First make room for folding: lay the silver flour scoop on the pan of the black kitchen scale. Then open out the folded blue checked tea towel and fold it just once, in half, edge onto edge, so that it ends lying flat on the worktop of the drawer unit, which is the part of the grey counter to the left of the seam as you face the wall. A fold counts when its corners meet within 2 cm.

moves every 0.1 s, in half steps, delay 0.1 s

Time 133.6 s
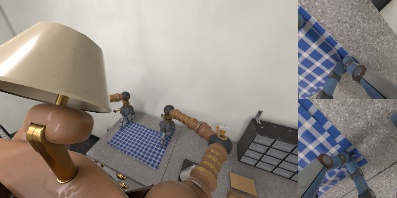C535 R538729444500600500591500458000t500491681i616500677m499510680r385500677e589641354 L448728490499600499409500542000t500501680i616500677m502484680r384500677e367641427

R508496510 L496494514
R505502510 L496500514
R503506507 L498504508
R501506503 L499504502
R498506499 L499502497
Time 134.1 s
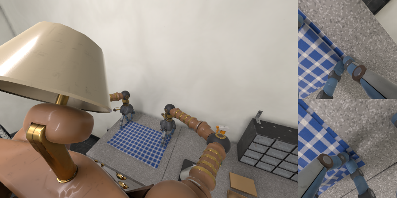C535 R539729447499600499591500458000t500491681i616500677m499510680r385500677e587641355 L447729493499600499409500542000t500501680i616500677m502484680r384500677e368642427

hold
hold
hold
hold
hold
hold
L499500497
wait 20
Rt500517489i507500495m501477485r492500495
Rt500496499i509500495m501506501r490500494
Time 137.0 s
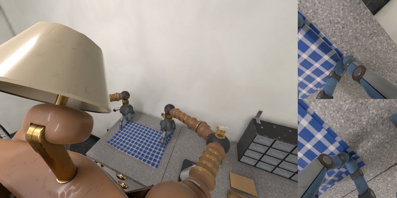C535 R539729447499600499591500458000t500491681i616500677m499510680r385500677e587641355 L447729493499600499409500542000t500501680i616500677m502484680r384500677e368642427

Ri511500494r488500493
Rt500498499i512500493r488500492
Ri510500493m501507501r488500492
Rt500499500i509500494r489500492
Ri509500493m501507501r492500494
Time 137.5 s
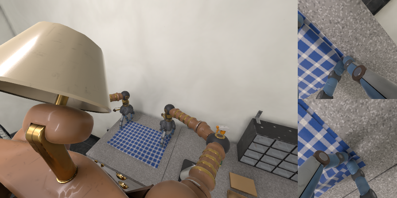C535 R539730447499600499591500458004t500489679i631500668m499512679r368500666e587642355 L447729493499600499409500542000t500501680i616500677m502484680r384500677e368642427

Rm500507500
hold
Rm500507500
Rm500507500
Rm500507500
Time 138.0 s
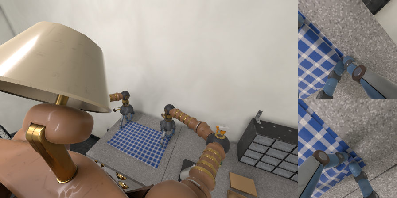C535 R539730447499600499591500458012t500488678i640500661m500520678r361500661e587642355 L447729493499600499409500542000t500501680i616500677m502484680r384500677e368642427

Rm500507500
Rm500507500
Rm500508501
Rm500507501
hold
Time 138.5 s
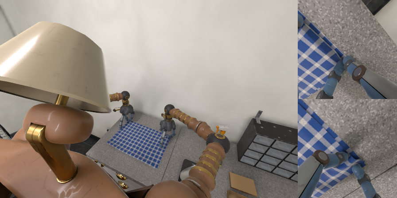C535 R539730447499600499591500458022t500488678i640500661m500530678r361500661e587642355 L447729493499600499409500542000t500501680i616500677m502484680r384500677e368642427

hold
hold
hold
R502502497
hold
hold
Rm500504501
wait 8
Lt500508503i506500496m498498499r493500496
Li508500495r492500495
